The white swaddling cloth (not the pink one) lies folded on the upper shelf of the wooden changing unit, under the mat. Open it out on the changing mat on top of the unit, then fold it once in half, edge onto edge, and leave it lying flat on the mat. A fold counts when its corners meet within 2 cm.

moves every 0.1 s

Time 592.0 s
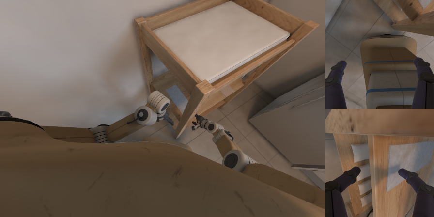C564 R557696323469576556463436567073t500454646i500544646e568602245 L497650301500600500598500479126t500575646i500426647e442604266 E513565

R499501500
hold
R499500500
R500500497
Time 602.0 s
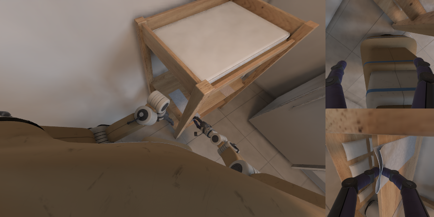C564 R561692318468562571474422557000t500493647i500509648e571605236 L497650301500600500598500479126t500575646i500426647e442604266 E513565

hold
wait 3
E497496
E483476
E461445
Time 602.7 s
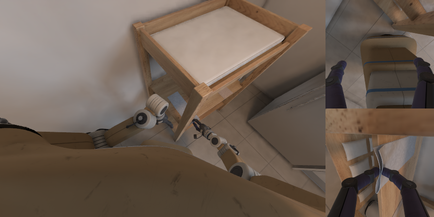C562 R558693319465562570472422556000t500493647i500509648e571605237 L495650300500600500598500482126t500575646i500426647e441605263 E510562

E439413
E428397
E431401
E448426
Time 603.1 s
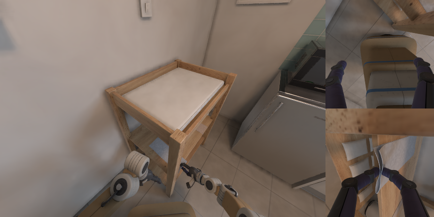C538 R532700325447562558458422546000t500493647i500509648e568612251 L478657289500600500599500511126t500575646i500426647e436612239 E494539

hold
hold
hold
hold
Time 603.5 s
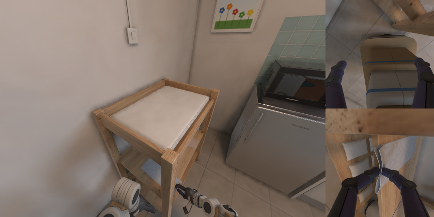C532 R526702326443562554455422543000t500493647i500509648e566614254 L473659286500600500598500517126t500575646i500426647e435614233 E490533

hold
hold
hold
R511489497500499501500 L497497504504505501500t500498500i500502500
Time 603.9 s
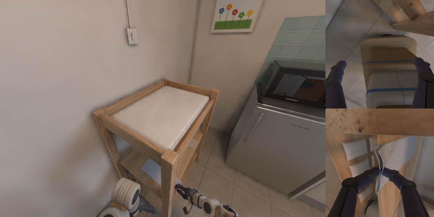C532 R526701326443562553455422542000t500493647i500509648e566614254 L473659287500600500599500517126t500574646i500426647e435614233 E490533

R522478494500498501500t500525485i500462475 L494495509508510502500t500488500i500512500
R529467493501497501500t500530480i500456467 L493493512510514503500t500488500i500512500
R531460495502497501500i500456467 L492492512510515503500t500490500i500511500
R532456497502497502500t500530480e513500484 L491492513511515503500t500493500i500511500
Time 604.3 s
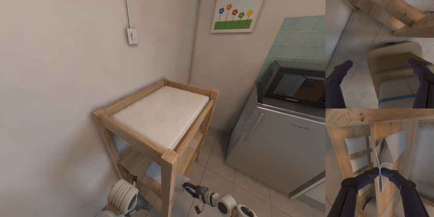C532 R539688324440561552454421540000t500494646i500508647e570616243 L470657292497599515600504497104t500561646i500440647e430614234 E490533

R527451500502495503500i500456467e515500493 L491493514512515502500t500495500i500511500
R525448505503495503500e519499500 L491493514512515502500t500495500i500511500
R522450504502495502500i500455466e529498502 L491494513511515503500t500494500i500511500
R521448505502495502500e541495503 L491493513511515503500t500493500i500511500
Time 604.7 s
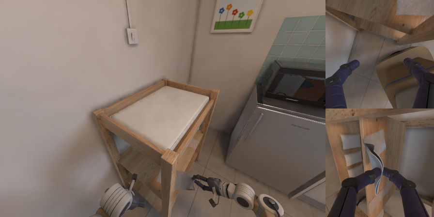C532 R549667325435559549453419535000t500495645i500509648e578615241 L466654299498595532596510475083t500553646i500454647e422613234 E490533

R519446506502494503500e548491506 L491493513511516503500t500492500i500511500
R518447506502494503500e550486511 L491493513511516503500t500492500i500512500
R517447506501494503500e551482512 L490493513511515503500t500492500i500510500
R514446506502494503500e550478514 L490492513511515503500t500492500i500505500
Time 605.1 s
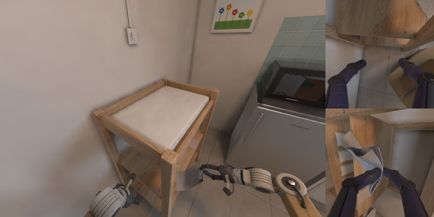C532 R557645328430556544453417530000t500495645i500509648e599610244 L463651306503588546587520456060t500543646i500467647e415612231 E490533

R512445506502494503500e549473515 L490491513511515504500t500492500i500503500
R510444506502494503500e547468516 L489489513511515505500t500497500
R507444506502494503500e543464517 L489486513511514507500t500493499i500514497
R505442506502494503500e540460517 L489484512510514509500t500495500i500501500
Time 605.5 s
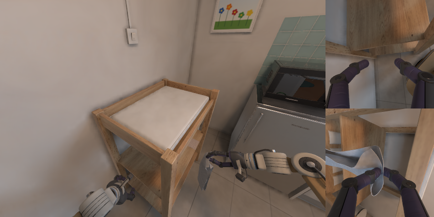C532 R561625331426553541453415525000t500495645i500509648e618597251 L459647311507582557576533444049t500537646i500471646e407610230 E490533

R503443505502494503500e537457517 L488483512509514510500t500495500i500498500
R502445505502495503500e531456516 L489482510508513510500
R501443505502495503500e522461518 L488480510509513511500
R501442505502495502500 L488480510509513511500
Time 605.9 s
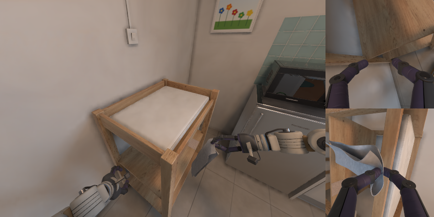C532 R562598334421550536454413519000t500495645i500509648e632579258 L453639317506574567554555435046t500532646i500470646e398605235 E490533

R500445505502495502500 L488481510508512511500
R498445505503495502500e510467518 L489481510508512511500
R497445504502496502500e510462515 L489481510508512512500
R496443504502496502500e507461516 L488480511509513512500
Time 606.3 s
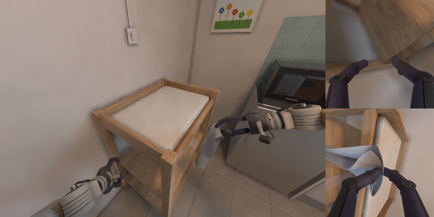C532 R561575336418547532455412514000t500495645i500510648e636564265 L449630322507566575530570435046t500532646i500469646e390598239 E490533

R494444504503497502500 L488480511509512512500
R493445504503497502500i500453464 L488481510508512511500
R492444504502497502500t500527482 L489480510508513512500
R490446504502497502500e490476527 L489480509508513512500
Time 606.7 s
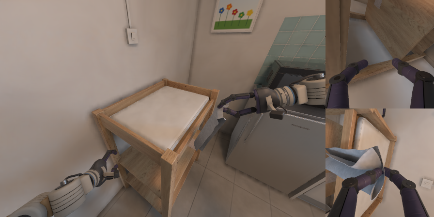C532 R558552338416545530456411510000t500497644i500510649e635552274 L444622328511558581505581441046t500532646i500469646e383591240 E490533

R488444505503497502500e488472527 L490477509508512513500
R483446505503497501500e484470528 L492476507507512513500
R476450507503497501500e480468529 L494475506506512513500e493490504
R467456510504497500500e477467527 L494474506505511514500e490481512
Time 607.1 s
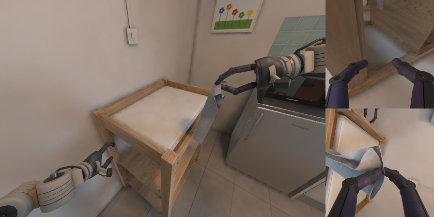C532 R550531341414542527457410504000t500497644i500510649e629539285 L441612331515552584479584451046t500532646i500469646e378585242 E490533

R460464512504497499500e475467525 L496473505505511514500e490474517
R455473514504497499500e474470521 L497471504505511514500
R451480515504497499500t500526483e471475521 L498471504504511515500
R449487515504497499500e466481523 L498471504504511515500
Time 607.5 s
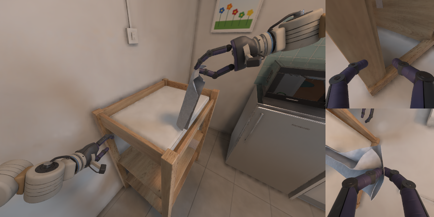C532 R531521348413543524455411498000t500497644i500510649e618526295 L440599333517549585453580463046t500532646i500469646e375574249 E490533

R448491515504497499500 L499470503503511516500
R448495515504497499500 L500471502503510516500
R448497516504498498500 L502471502502510516500
R447499517504498498500 L503471502501510517500
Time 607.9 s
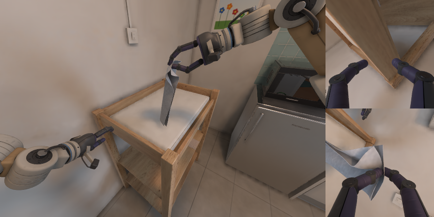C532 R509519355414545522452413492000t500497644i500510649e601519304 L440587335519550585431568476046t500532646i500469646e375563257 E490533

R448502516504498498500 L503470501501509517500e510463525
R449503516504498498500 L505470500501509517500e509456521
R449503516504498498500 L505472499500508517500e510450517
R450503516505499498500 L504475499500506514500e510456511
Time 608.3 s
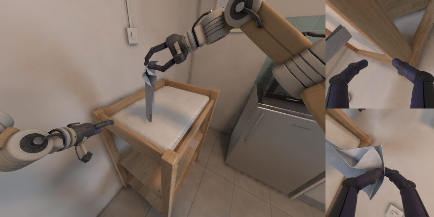C532 R487521363415548521449415486000t500497644i500510649e579513307 L442576335517553583414549486046t500532646i500469646e379544266 E490533

R453504514504499499500 L504480499499505511500e508467508
R461503512503499499500 L503488499499503506500e505484504
R472501508 L502495499500501502500e502496501
R485500504502500500500
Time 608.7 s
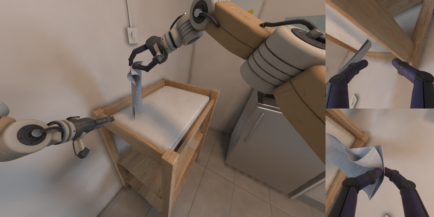C532 R472523368416549521447417482000t500497644i500510649e556508304 L443572335516554583410542489046t500532646i500469646e381535268 E490533

hold
hold
hold
hold
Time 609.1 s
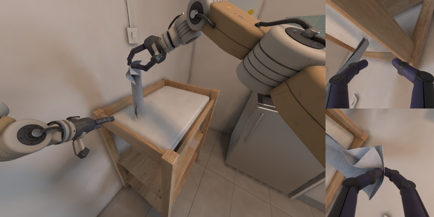C532 R471522368416549522447417482000t500497644i500510649e553508303 L443572335516554582410542489046t500532646i500469646e381535268 E490533

hold
L501498498
L502497497
hold
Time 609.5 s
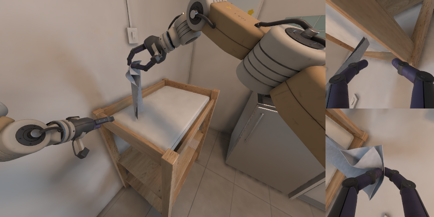C532 R471522368415549522447417482000t500497644i500510649e554508303 L443571335516554582410542489046t500532646i500469646e381535268 E490533

hold
hold
hold
hold
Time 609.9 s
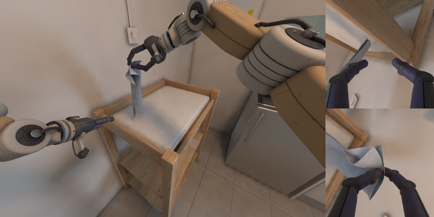C532 R471522368415549522447417482000t500497644i500510649e554508303 L443571335516554582410542489046t500532646i500469646e381535268 E490533

hold
hold
hold
hold
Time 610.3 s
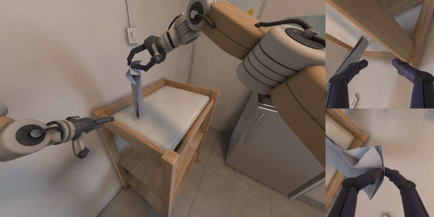C532 R471522368415549522447417482000t500497644i500510649e554508303 L443571335516554582410542489046t500532646i500469646e381535268 E490533

hold
hold
hold
hold
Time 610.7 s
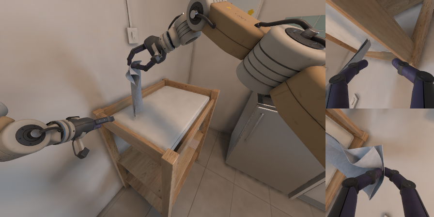C532 R471522368415549522447417482000t500497644i500510649e554508303 L443571335516554582410542489046t500532646i500469646e381535268 E490533

hold
hold
hold
hold
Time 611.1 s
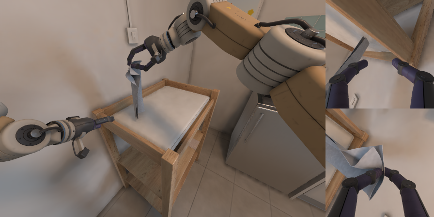C532 R471522368415549522447417482000t500497644i500510649e554508303 L443571335516554582410542489046t500532646i500469646e381535268 E490533

hold
hold
hold
hold
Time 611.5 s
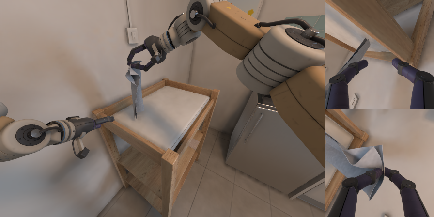C532 R471522368415549522447417482000t500497644i500510649e554508303 L443571335516554582410542489046t500532646i500469646e381535268 E490533

hold
hold
hold
hold
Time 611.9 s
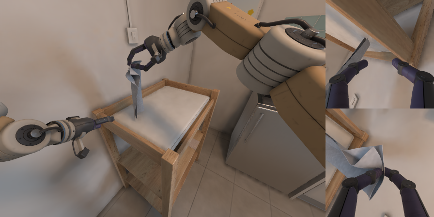C532 R471522368415549522447417482000t500497644i500510649e554508303 L443571335516554582410542489046t500532646i500469646e381535268 E490533

hold
hold
hold
hold
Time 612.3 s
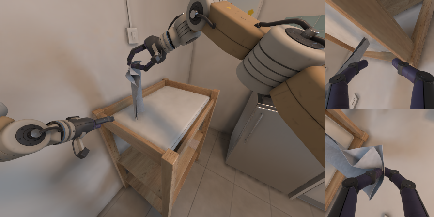C532 R471522368415549522447417482000t500497644i500510649e554508303 L443571335516554582410542489046t500532646i500469646e381535268 E490533

hold
hold
hold
hold
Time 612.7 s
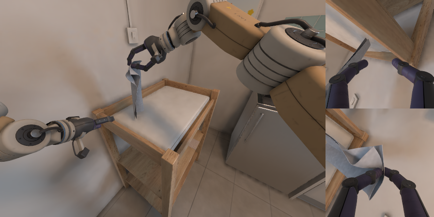C532 R471522368415549522447417482000t500497644i500510649e554508303 L443571335516554582410542489046t500532646i500469646e381535268 E490533

R492504488
R485508479501500500500
R491512479502500499500
R502516484502500498500
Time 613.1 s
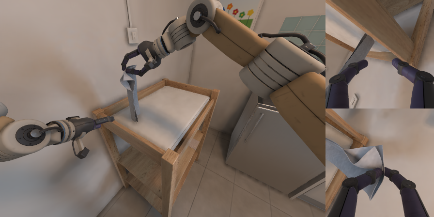C532 R467527362416549523446418480000t500497644i500510649e559512307 L443571335516554582410542489046t500532646i500469646e381535268 E490533

R517515497502499497500
R528513508501499497500
R533514513500499496500
R534517514501499496500
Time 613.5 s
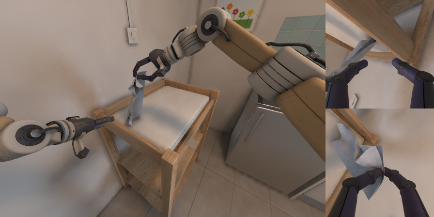C532 R478534366419553523442421479000t500497644i500510649e567516309 L443571335516554582410542489046t500532646i500469646e381535268 E490533

R533519514501499495500
R532522514501499494500
R531523513501499494500
R531525513501499494500
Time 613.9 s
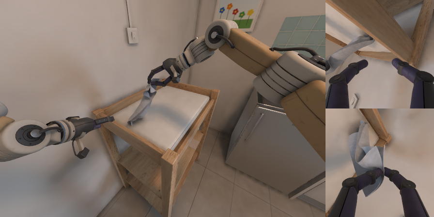C532 R490542372422558523437426477000t500497644i500510649e572518310 L443571335516554582410542489046t500532646i500469646e381535268 E490533

R532526513501499494500
R531526512501499494500
R528525510502499494500
R525524509502499494500
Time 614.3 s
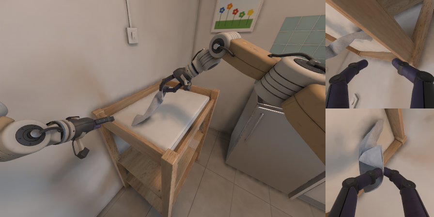C532 R504555379427565523431432474000t500497644i500510649e574520311 L443571335516554582410542489046t500532646i500469646e381535268 E490533

R522525507501500494500
R520525506501500493500
R520526505502500493500
R519525505502499493500
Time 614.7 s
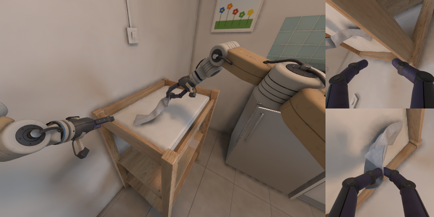C532 R513567382434571524425439472000t500497644i500510649e575523311 L443571335516554582410542489046t500532646i500469646e381535268 E490533

R520525505502499493500
R519525505502500493500
R519526504501500493500
R520525504501500493500
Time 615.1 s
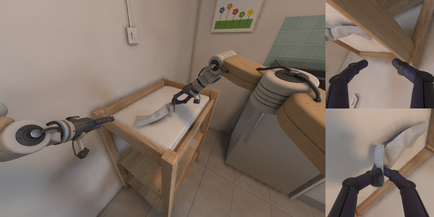C532 R521578386441577525420448470000t500497644i500510649e574526312 L443571335516554582410542489046t500532646i500469646e381535268 E490533

R519525504502500493500
R519525504502499493500
R517522504502499493500
R513518503502500494500
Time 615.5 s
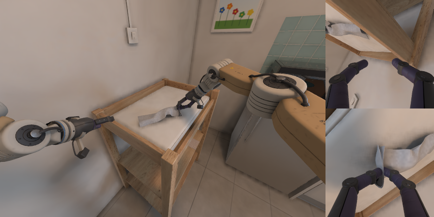C532 R529589389448581526416457468000t500498644i500510649e573530313 L443571335516554582410542489046t500532646i500469646e381535268 E490533

R508510500
hold
R501499497500500500500
hold
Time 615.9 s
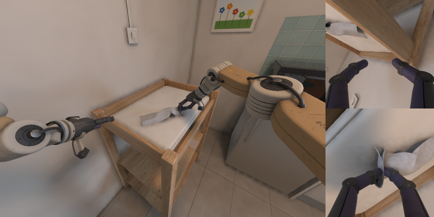C532 R530591389449582526415458468000t500498644i500510649e572531313 L443571335516554582410542489046t500532646i500469646e381535268 E490533

hold
hold
hold
R500499495
R501499494
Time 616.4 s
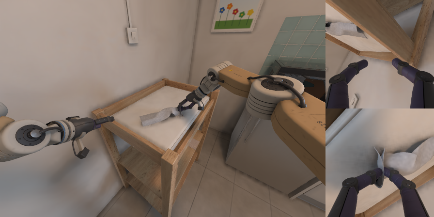C532 R530591389449582527415458468000t500498644i500510649e573531313 L443571335516554582410542489046t500532646i500469646e381535268 E490533

hold
hold
hold
R505498500504502503500
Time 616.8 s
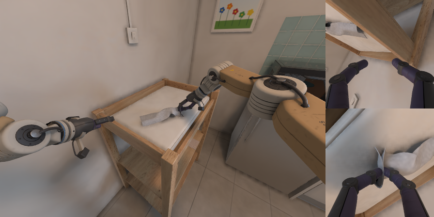C532 R530591389449582527415458468000t500498644i500510649e574531313 L443571335516554582410542489046t500532646i500469646e381535268 E490533

R511495505508505506500
R516496508511506507500
R516500509511506506500
R513504508509504504500
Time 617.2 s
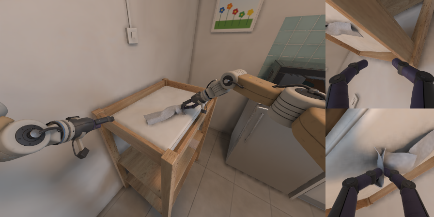C532 R536591394446572543416455469000t500498644i500510649e591537311 L443571335516554582410542489046t500532646i500469646e381535268 E490533

R509505505506503503500
R505503502
hold
R500500498501500500500
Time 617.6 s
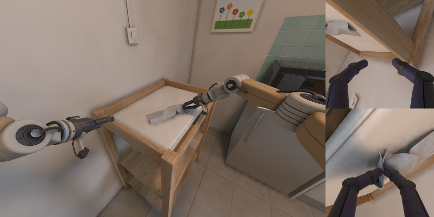C532 R538592395445569546417455469000t500498644i500510649e596541310 L443571335516554582410542489046t500532646i500469646e381535268 E490533

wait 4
Rt500523486i500456468
Rt500509494i500473483
Rt500491501i500497495
Rt500484502i500508497
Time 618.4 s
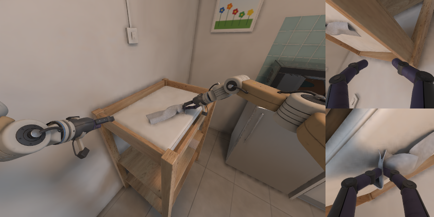C532 R538592395445569547416455469000t500495643i500510648e597541310 L443571335516554582410542489046t500532646i500469646e381535268 E490533

Rt500483503i500510498
Rt500488502
Rt500497501i500505501
Rt500501500i500501501
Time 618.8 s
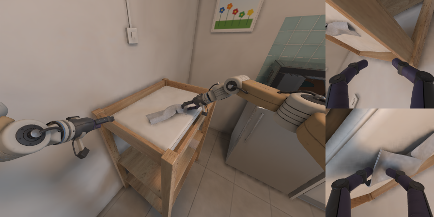C532 R538592395445569547416455469024t500478646i500519646e597541310 L443571335516554582410542489046t500532646i500469646e381535268 E490533

R503494500500500499500t500490500i500511501 L506498501499501502500
R510485503501500498500i500511500 L517496508498502506500e520481515
R511475503502500494500 L529494514498503509500e533468521
R507466500504500489500 L539493519497505512500e546461523
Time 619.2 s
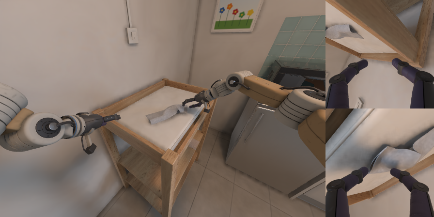C532 R541587396448571548415459468043t500469646i500529647e596537310 L450571338514557581407535491046t500532646i500469646e389527273 E490533

R500467493506500486500 L542494521497505514500e553460520
R497476487506498485500 L542495521497505514500e558463515
R497486482505497484500 L542498521496504513500e559478514
R498494478505496484500 L542502521496503511500e558494514
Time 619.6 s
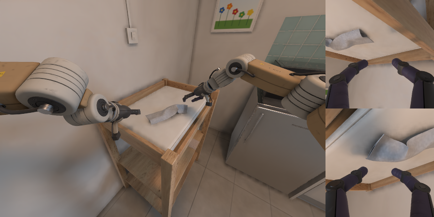C532 R541577392463576553409481463046t500468646i500531647e595528309 L467570348507564577401515496046t500532646i500469646e413512281 E490533

R498497478505495486500 L542507520496502509500e558503512
R498499481504496488500 L542511518495501508500e558508508
R499499487502497492500 L536512515496501506500
R498499492501499496500 L528511511497500504500
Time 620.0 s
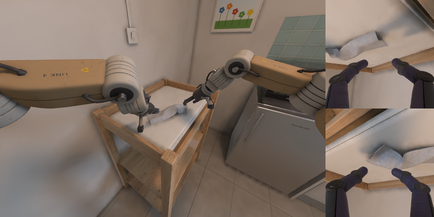C532 R541577385473578556409499457046t500468646i500531647e597525307 L484574357500570572400502498046t500532646i500469646e437514284 E490533

R498498497 L518508507498500502500
L508503502
hold
R499498498
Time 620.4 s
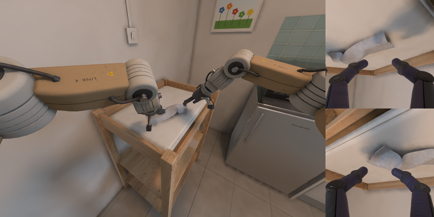C532 R541577385474578556409500458046t500468646i500531647e597525307 L489577359498571570400500498046t500532646i500469646e445517284 E490533

hold
hold
hold
R498498500 L497499498
hold
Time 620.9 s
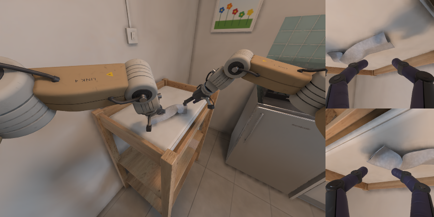C532 R541577385474578556409500458046t500468646i500531647e596525307 L489577359499571571400500498046t500532646i500469646e444517284 E490533

hold
hold
R500500501501496497500e495496501 L498500500500504501500t500499500
R501503504502493495500 L496501503499510501500t500495499i500506499
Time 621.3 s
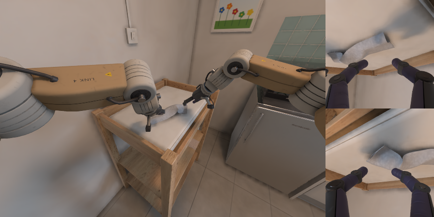C532 R541577385474579556410500457046t500468646i500531647e596524307 L489577359499571571400500499046t500532646i500469646e443517284 E490533

R502505506503490493500 L495502504498514501500t500499500i500501500
R503506508504488491500 L495502505498516501500t500495499i500507499
R503506509505487491500 L496502506498517501500t500501500i500499500
R503506509505488491500 L496502506498518500500t500501500
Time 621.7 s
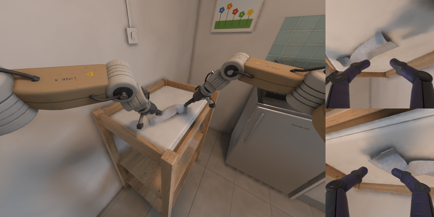C532 R542580389474579556419513443046t500468646i500531647e595525308 L488578362512573567402498519037t500528646i500474646e434518285 E490533

R503508507504489492500 L495502505498518500500i500497501
R502510505503491493500 L495503505498517501500
R501515503503494495500 L495503506498517501500
R501518502502496497500 L496503506498518501500
